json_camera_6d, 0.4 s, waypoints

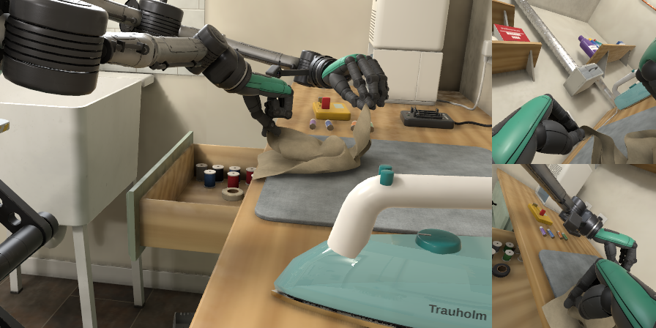R 50 -60 1003, 22 86 46, 81 -42 42, 0, tips 8 51 119, 20 33 118, 6 45 63, -10 43 56, -22 42 51. L 212 -107 954, 34 79 -51, -27 60 75, 0, tips 22 -44 124, 17 -52 126, 5 -43 122, -13 -47 121, -28 -49 109. Camera 471, 3 -95 -31
{"right": {"position": [0.050, -0.060, 1.003], "rotation": [-0.551, -0.276, 0.787, 0.805, -0.423, 0.416], "gripper": 0.000, "thumb": [0.008, 0.051, 0.119], "index": [0.020, 0.033, 0.118], "middle": [0.006, 0.045, 0.063], "ring": [-0.010, 0.043, 0.056], "little": [-0.022, 0.042, 0.051]}, "left": {"position": [0.212, -0.107, 0.954], "rotation": [-0.900, 0.113, -0.420, -0.274, 0.603, 0.749], "gripper": 0.000, "thumb": [0.022, -0.044, 0.124], "index": [0.017, -0.052, 0.126], "middle": [0.005, -0.043, 0.122], "ring": [-0.013, -0.047, 0.121], "little": [-0.028, -0.049, 0.109]}}

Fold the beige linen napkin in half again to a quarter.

{"right": {"position": [0.046, -0.078, 1.007], "rotation": [-0.551, -0.276, 0.788, 0.806, -0.422, 0.416], "gripper": 0.000, "thumb": [0.016, 0.058, 0.117], "index": [0.021, 0.029, 0.116], "middle": [0.006, 0.045, 0.063], "ring": [-0.010, 0.042, 0.057], "little": [-0.021, 0.041, 0.052]}, "left": {"position": [0.212, -0.107, 0.954], "rotation": [-0.895, 0.116, -0.431, -0.281, 0.603, 0.746], "gripper": 0.000, "thumb": [0.017, -0.063, 0.114], "index": [0.020, -0.036, 0.120], "middle": [0.005, -0.043, 0.122], "ring": [-0.013, -0.047, 0.122], "little": [-0.028, -0.050, 0.109]}}
